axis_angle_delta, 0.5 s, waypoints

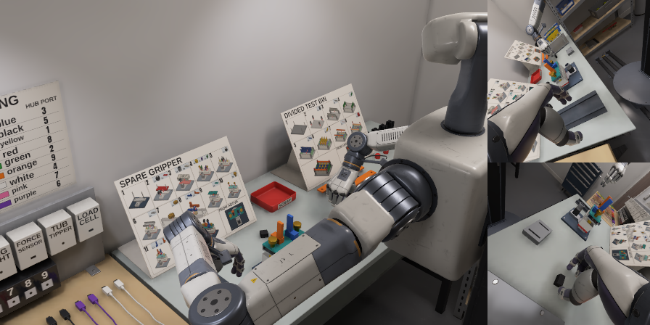R 497 -298 49, -1 0 -100, -10 100 0, 24, tips 15 19 124, 16 74 125, 6 43 74, -10 40 66, -21 39 59. L 415 297 168, 0 0 -100, -8 100 0, 67, tips 15 -6 124, 24 -88 126, 7 -88 126, -10 -40 66, -22 -39 59. Base. Camera -325 947 1059, 63 -60 -50, -69 -72 0

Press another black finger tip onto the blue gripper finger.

right position: 0.1 0.1 -2.8; gripper: 2.4; thumb: 0.0 0.0 0.0; index: 0.0 0.0 0.0; middle: 0.0 0.0 0.0; ring: 0.0 0.0 0.0; little: 0.0 0.0 0.0
left position: 0.0 0.0 0.0; gripper: 6.7; thumb: 0.0 0.0 0.0; index: 0.0 0.0 0.0; middle: 0.0 0.0 0.0; ring: 0.0 0.0 0.0; little: 0.0 0.0 0.0
base: 0.0 0.0 0.0
